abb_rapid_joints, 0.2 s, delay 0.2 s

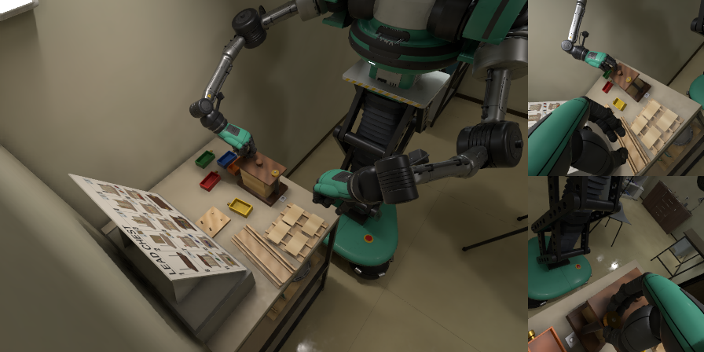R joints 61 52 -77 70 -67 82 73, 437 -279 939, 0 -1 -100, -46 89 -1, 18, tips 15 29 124, 23 61 125, 7 62 125, -10 43 56, -22 41 51. L joints 55 24 -29 73 78 -101 -72, 526 135 1109, 9 -1 -100, 21 98 0, 13, tips 15 -33 124, 24 -61 125, 7 -61 125, -10 -40 66, -21 -39 60. Torso joints 405. Base. Camera 862 297 1672, -41 -48 -78, -67 74 -9
T_ROB_R: MoveAbsJ [60.7,51.9,-77.3,70.2,-67.0,82.1,73.1], vmax, fine, tool0;
T_ROB_R: g_MoveTo 17.6;
T_ROB_R: Set_thumb [14.9,29.0,124.4];
T_ROB_R: Set_index [23.5,60.9,124.9];
T_ROB_R: Set_middle [6.6,62.3,124.6];
T_ROB_R: Set_ring [-9.8,42.8,56.0];
T_ROB_R: Set_little [-21.6,41.3,51.1];
T_ROB_L: MoveAbsJ [54.7,23.8,-29.4,73.2,77.9,-100.7,-72.2], vmax, fine, tool0;
T_ROB_L: g_MoveTo 13.2;
T_ROB_L: Set_thumb [14.7,-32.6,124.2];
T_ROB_L: Set_index [23.8,-60.7,125.0];
T_ROB_L: Set_middle [6.5,-60.9,124.9];
T_ROB_L: Set_ring [-9.7,-40.3,65.9];
T_ROB_L: Set_little [-21.3,-39.3,59.7];
Set_torso [404.6];
Set_base [0.0,0.0,0.0];

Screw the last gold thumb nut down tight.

T_ROB_R: MoveAbsJ [55.1,62.9,-75.1,84.3,-65.5,60.0,98.3], vmax, fine, tool0;
T_ROB_R: g_MoveTo 2.6;
T_ROB_R: Set_thumb [15.4,43.7,120.4];
T_ROB_R: Set_index [22.5,56.3,123.2];
T_ROB_R: Set_middle [6.2,56.1,122.2];
T_ROB_R: Set_ring [-9.9,42.2,56.2];
T_ROB_R: Set_little [-21.2,41.1,51.3];
T_ROB_L: MoveAbsJ [54.7,23.8,-29.4,73.1,77.9,-100.7,-72.3], vmax, fine, tool0;
T_ROB_L: Set_thumb [14.7,-32.6,123.9];
T_ROB_L: Set_index [24.4,-61.4,125.3];
T_ROB_L: Set_ring [-9.7,-40.3,66.0];
T_ROB_L: Set_little [-21.2,-39.4,59.7];
Set_base [0.1,0.0,0.0];
